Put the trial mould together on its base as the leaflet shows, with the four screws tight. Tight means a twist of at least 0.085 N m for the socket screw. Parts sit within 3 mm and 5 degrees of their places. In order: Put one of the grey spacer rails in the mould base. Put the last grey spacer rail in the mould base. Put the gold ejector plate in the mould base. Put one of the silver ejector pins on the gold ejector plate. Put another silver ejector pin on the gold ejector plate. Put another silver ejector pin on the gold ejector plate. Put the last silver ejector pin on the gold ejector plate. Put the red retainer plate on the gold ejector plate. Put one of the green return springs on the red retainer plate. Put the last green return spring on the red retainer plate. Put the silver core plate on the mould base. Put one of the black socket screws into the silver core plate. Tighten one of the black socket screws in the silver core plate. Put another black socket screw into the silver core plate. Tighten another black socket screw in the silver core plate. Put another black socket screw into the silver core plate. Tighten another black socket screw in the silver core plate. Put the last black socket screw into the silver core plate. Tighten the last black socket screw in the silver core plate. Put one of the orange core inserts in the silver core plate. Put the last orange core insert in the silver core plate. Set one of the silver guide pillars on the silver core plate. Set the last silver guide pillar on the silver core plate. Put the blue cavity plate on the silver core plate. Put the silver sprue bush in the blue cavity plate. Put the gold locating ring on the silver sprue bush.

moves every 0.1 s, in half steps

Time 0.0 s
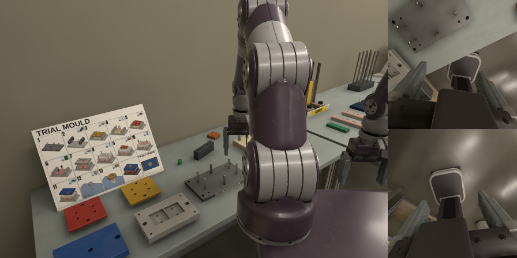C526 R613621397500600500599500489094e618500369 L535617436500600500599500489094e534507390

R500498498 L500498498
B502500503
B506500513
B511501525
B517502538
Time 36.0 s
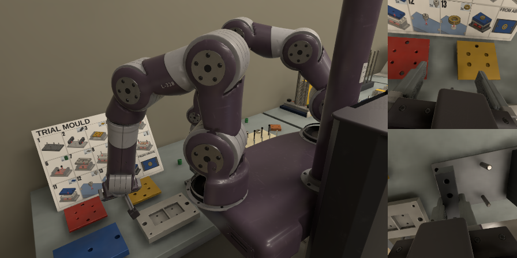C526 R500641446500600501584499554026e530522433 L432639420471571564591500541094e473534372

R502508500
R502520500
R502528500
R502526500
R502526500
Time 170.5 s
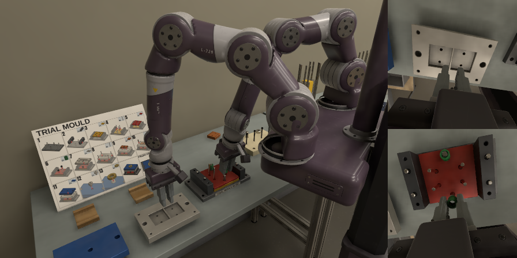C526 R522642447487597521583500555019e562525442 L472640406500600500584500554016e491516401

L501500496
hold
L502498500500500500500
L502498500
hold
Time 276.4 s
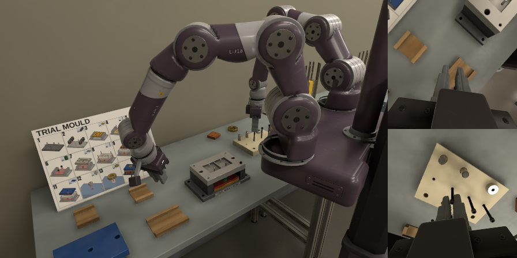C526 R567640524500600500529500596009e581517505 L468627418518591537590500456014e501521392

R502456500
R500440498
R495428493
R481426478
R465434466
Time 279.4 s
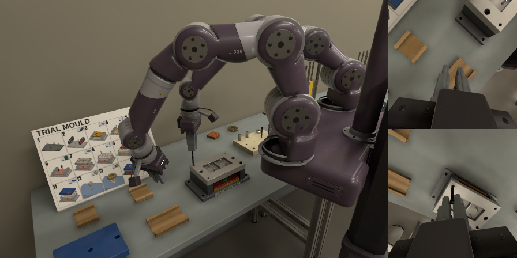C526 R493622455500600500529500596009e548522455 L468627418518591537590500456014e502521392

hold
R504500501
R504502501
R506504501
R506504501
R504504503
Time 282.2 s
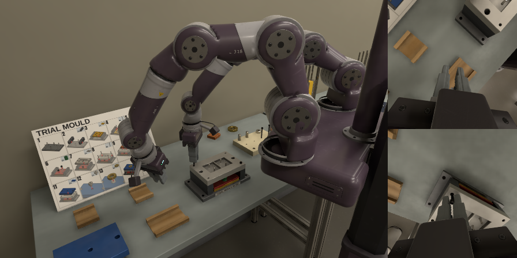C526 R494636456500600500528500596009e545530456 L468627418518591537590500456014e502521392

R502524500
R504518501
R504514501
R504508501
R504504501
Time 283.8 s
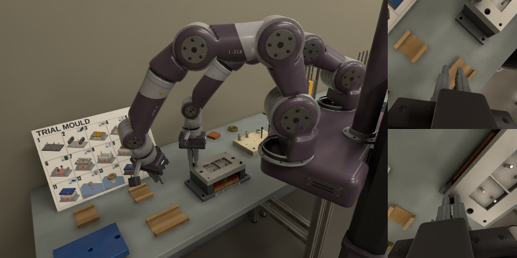C526 R494640456499600500597501477009e544533455 L468627418518591537590500456014e502521392

R508502501498612500500
R508502501500612498500
R508502501500606498500
R508502501500580498500
R508502499500548498500
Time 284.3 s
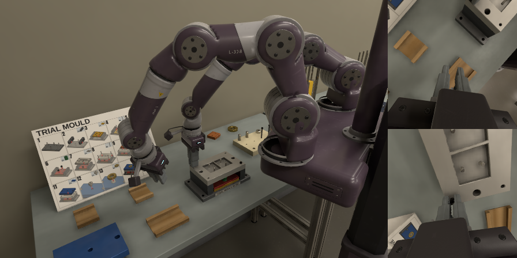C526 R493640456499600500545500411009e544533456 L468627418518591537590500456014e502521392

R508502499500524498500
R508502499500514498500
R508502499500510498500
R508502499500506500500
hold
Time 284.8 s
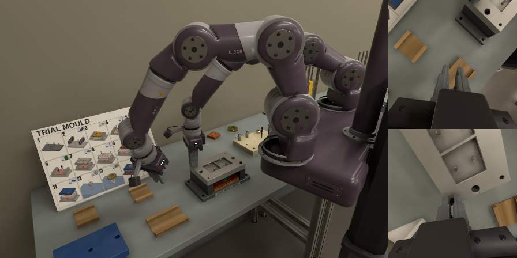C526 R493640456499600500527500404009e544533455 L468627418518591537590500456014e502521392

hold
R508500499498500498506
R508498499500494498500
R504496499500456498500
R502496498500414500500
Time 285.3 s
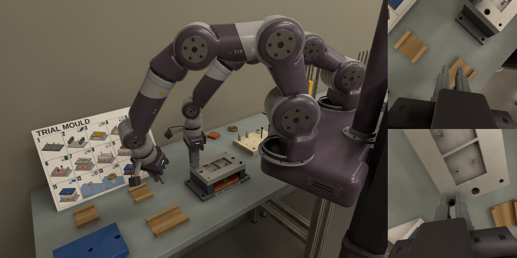C526 R494640456500600500539500408015e544533455 L468627418518591537590500456014e502521392

R502498500500392500500
R502498500500388500500
R504498501500388500500
R504498501500388500500
R504498501500388500500
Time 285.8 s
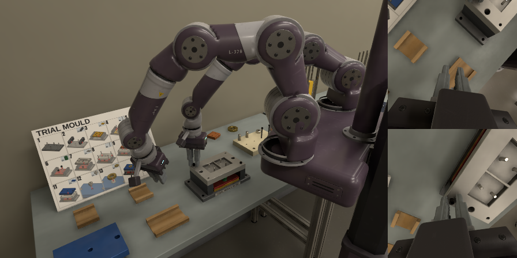C526 R494639456500600500599500484015e544533455 L468627418518591537590500456014e502521392

R504500499500390500500
R502498500498390500500
R502498500498388500500
R504498501500390500500
R504498501500388502500
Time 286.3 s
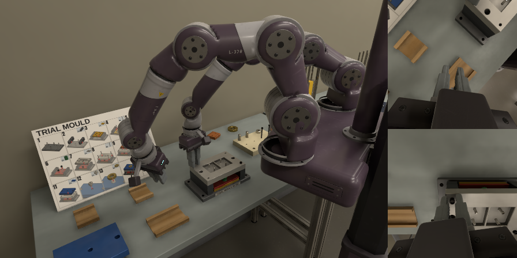C526 R494640456500600499573500569015e544534456 L468627418518591537590500456014e502521392

R502498500500388500500
R502498500500388500500
R502498500500388500500
R504498501500388502500
R504498501500388502500
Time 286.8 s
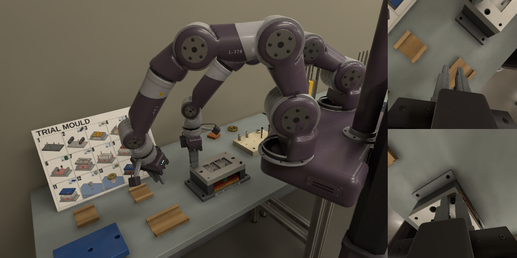C526 R494640456500600500479501598015e544534456 L468627418518591537590500456014e502521392

R502498500500390500500
R502498500502390500500
R502498500500388500500
R504498501500388500500
R504498501500388502500
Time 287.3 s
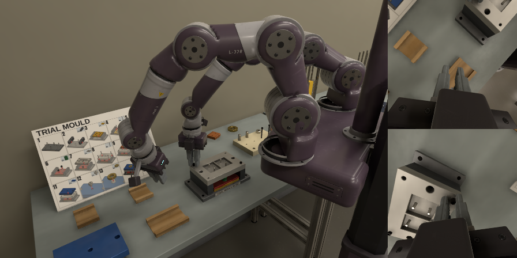C526 R494640456501600500403501524015e544534456 L468627418518591537590500456014e502521392

R502498498500388502500
R502498498500390500500
R502498500500390500500
R504498501500388502500
R504498501500388502500
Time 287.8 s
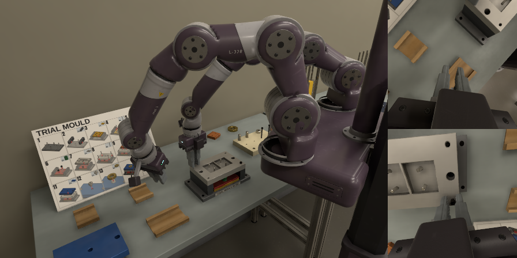C526 R494640456500600500429500430015e544534456 L468627418518591537590500456014e502521392

R504498501500396500500
R502498500500434500500
hold
hold
R504498501500500500500
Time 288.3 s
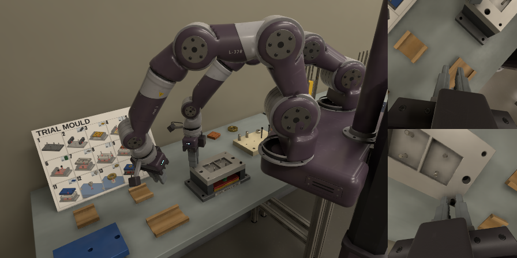C526 R494640456500600500471500404015e544534456 L468627418518591537590500456014e502521392

hold
hold
R502498498500500502493
hold
hold
hold
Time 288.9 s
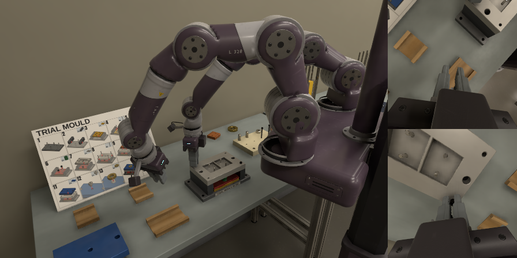C526 R494640456500600500472500404009e544534456 L468627418518591537590500456014e502521392

R504498501500508500500
R504498501500546500497
R504498501500586500506
R504498501500608500500
R504498501500612500500
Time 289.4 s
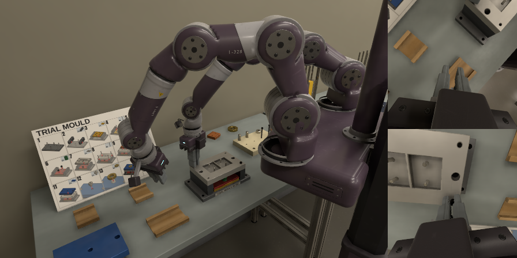C526 R494640456500600500427500431009e544533456 L468627418518591537590500456014e502521392

R504498501500612498500
R504498501500610498500
R506498501500612500500
R506498501500612500500
R506498501500612498500
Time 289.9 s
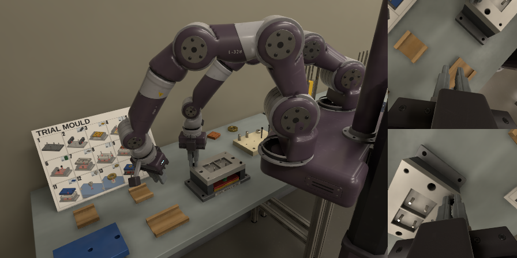C526 R494640456499600500403499526009e544533455 L468627418518591537590500456014e502521392

R508498501500612498500
R508498501500610500500
R508498501498610498500
R508500499498612498500
R508500499500612498500
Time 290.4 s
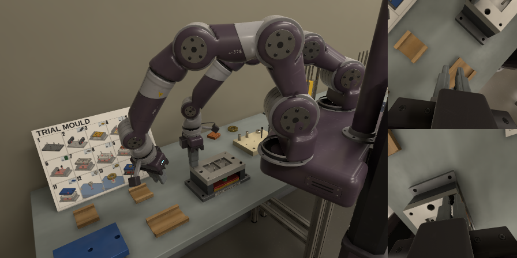C526 R494640456500600500471500596009e544534456 L468627418518591537590500456014e502520392

R508500499500612498500
R508500499498610498500
R508500499498612500500
R509500497500612500500
R507498497500610498500
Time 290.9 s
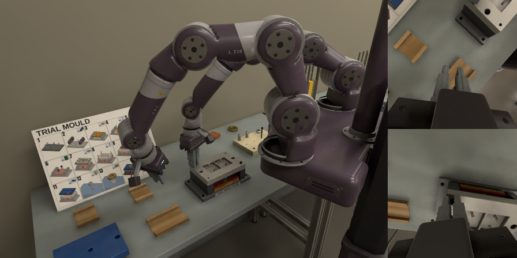C526 R494640456499600500567500574009e545534455 L468627418518591537590500456014e502521392

R507498497498612498500
R507498497498612500500
R506500499498610500500
R506500499498612500500
R506498499500612500500
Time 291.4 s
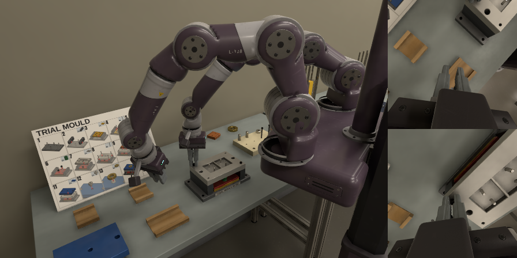C526 R494640456500600500598500481009e544534456 L468627418518591537590500456014e502521392

R506500499500612498500
R506500499500612498500
R506500499500610500500
R506500499500604500515
R506500499500566500506
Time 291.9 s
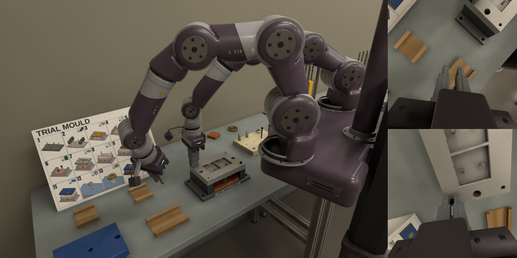C526 R494640456500600500537500407018e544534456 L468627418518591537590500456014e502521392

R504498499500526500500
hold
R502498500500492500500
R502498500500454500500
R502498500500412500500
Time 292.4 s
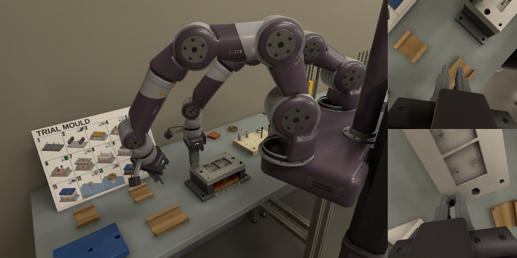C526 R494640456500600500539500408015e544534456 L468627418518591537590500456014e502521392

R502498500500392500500
R504498501500388500500
R504498501500388500500
R504498499498388500500
R502498498498388500500
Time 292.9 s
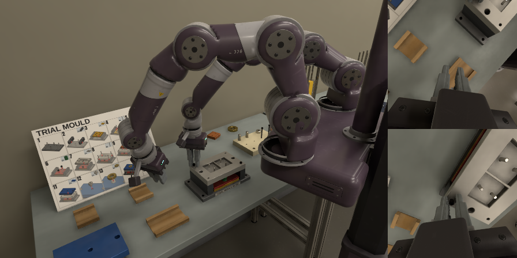C526 R494640456500600500596500474015e544534455 L468627418518591537590500456014e502521392

R502498500500388502500
R502498500500390502500
R504498501500388500500
R502498500500388500500
R502498500500388500500
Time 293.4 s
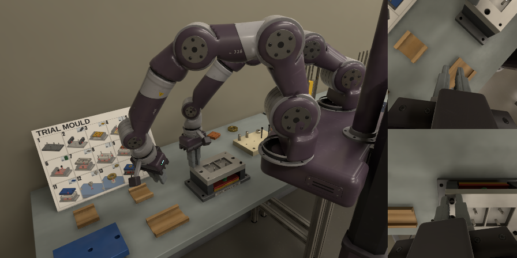C526 R494640456500600500573500569015e545534456 L468627418518591537590500456014e502521392

R502498500500390500500
R504498501500388500500
R504498501500388500500
R504498501500388500500
R502498498500388502500
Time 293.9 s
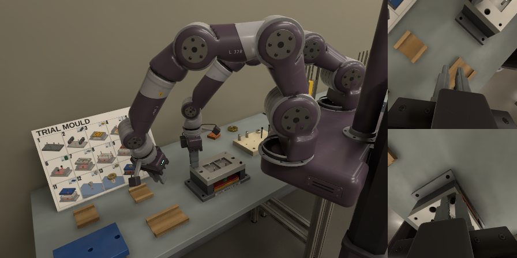C526 R494640456501600500470500595015e545534456 L468627418518591537590500456014e502521392

R502498498500388502500
R502498500500388500500
R504498501500390500500
R504498501500388500500
R502498500500388502500
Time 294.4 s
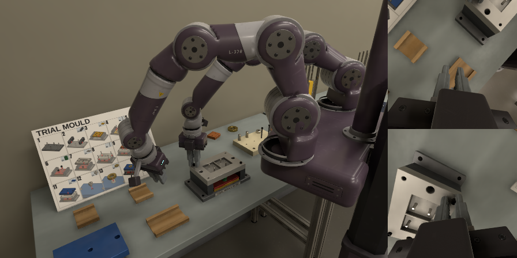C526 R494640456501600499406501534015e545534456 L468627418518591537590500456014e502521392

R502498498500390502500
R504498499500388502500
R504498501500388500500
R502498500500388500500e494496499 Le500502500
R502498500500388502500
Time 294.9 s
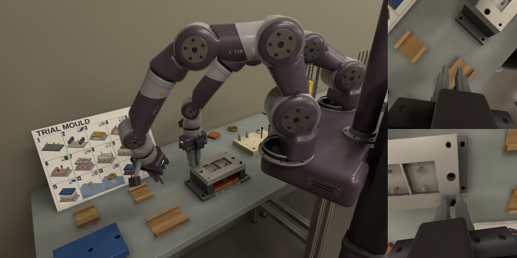C526 R494640456501600500429500430015e544534456 L468627418518591537590500456014e502521392

R502498500500396502500
R504500501500434500500
R502496498500476500500
R502498498500496502500
hold
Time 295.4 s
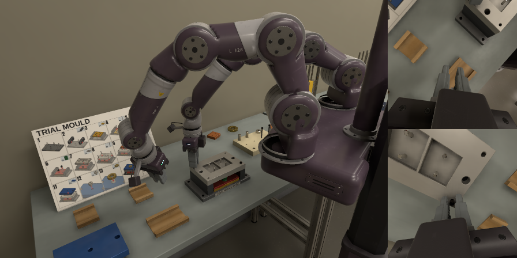C526 R494640455500600500471500404015e544534455 L468627418518591537590500456014e502521392

hold
R504498501500502500494
hold
R502498498500500500500
R502498498500500500497
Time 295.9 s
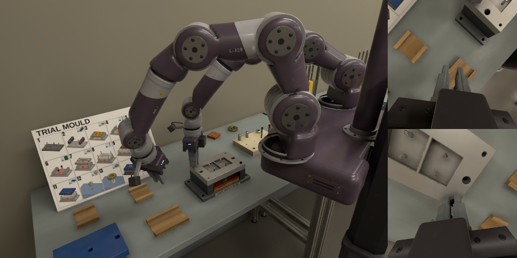C526 R494640456500600500471500404009e544534456 L468627418518591537590500456014e502521392

hold
hold
R502498498500506500500
R502498498500544500500
R502498498500586500500
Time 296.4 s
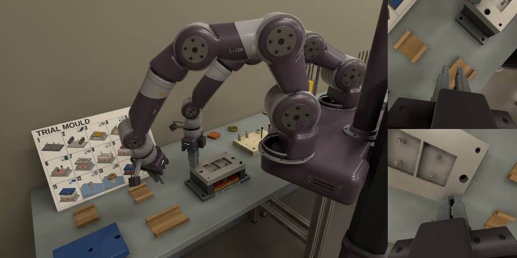C526 R494640456500600500452500412009e544534455 L468627418518591537590500456014e502521392

R502498498500608500500
R502498500500612500500
R502498500500612500500
R504498501500612500500
R504498501500612500500
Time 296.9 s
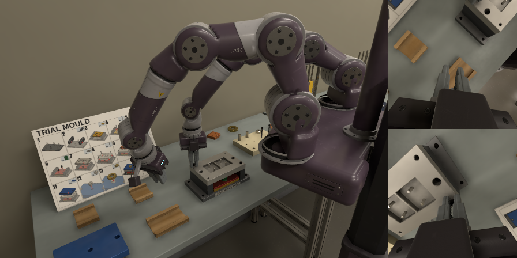C526 R494640455500600500400500496009e544534455 L468627418518591537590500456014e502521392

R504498501500610500500
R506498501500610500500
R506500501500614500500
R506500501500612498500
R508500501500612498500
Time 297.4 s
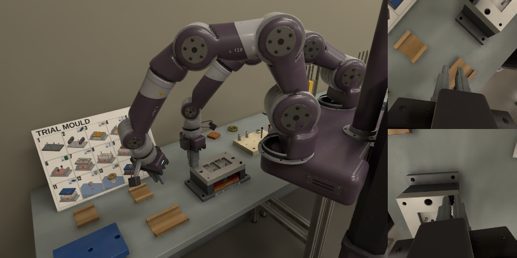C526 R493640456500600500444500583009e544534455 L468627418518591537590500456014e502521392

R508500501500612500500
R508500501498612500500
R508498499498610498500
R508498499498612498500
R508498499500612498500
